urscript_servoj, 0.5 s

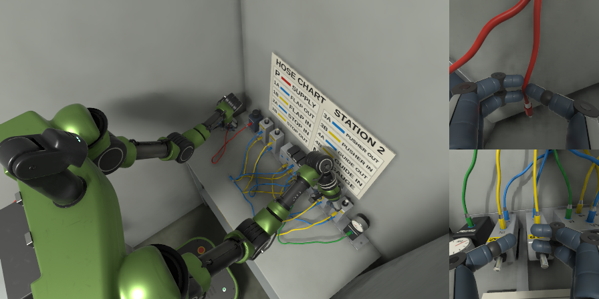R joints -10 36 71 -42 -106 -91, 685 -187 175, 9 0 -100, 0 100 0, 18, tips 0 -18 130, 12 16 131, -12 17 131. L joints 17 33 55 -29 -101 -60, 618 426 33, 16 -5 -99, -73 67 -15, 1, tips 0 10 130, 12 -9 132, -12 -7 132. Torso joints 688. Base. Camera 212 -380 1277, 22 48 -85, 83 -54 -10
servoj([-0.1775, 0.6366, 1.2466, -0.7367, -1.8525, -1.5863]) # right
rq_move(219) # right
set_thumb([0.000, -0.018, 0.130]) # right
set_index([0.012, 0.016, 0.131]) # right
set_middle([-0.012, 0.017, 0.131]) # right
servoj([0.2977, 0.5726, 0.9659, -0.5037, -1.7583, -1.0448]) # left
rq_move(254) # left
set_thumb([0.000, 0.010, 0.130]) # left
set_index([0.012, -0.009, 0.132]) # left
set_middle([-0.012, -0.007, 0.132]) # left
set_torso([0.688])
set_base([0.000, 0.000, 0.0000])

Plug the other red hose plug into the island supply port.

rq_move(220) # right
set_thumb([0.000, -0.019, 0.130]) # right
set_index([0.012, 0.017, 0.131]) # right
set_middle([-0.012, 0.016, 0.130]) # right
servoj([0.2966, 0.5664, 0.9791, -0.5048, -1.7633, -1.0517]) # left
rq_move(255) # left
set_thumb([0.000, 0.001, 0.125]) # left
set_index([0.012, -0.002, 0.127]) # left
set_middle([-0.012, 0.000, 0.128]) # left
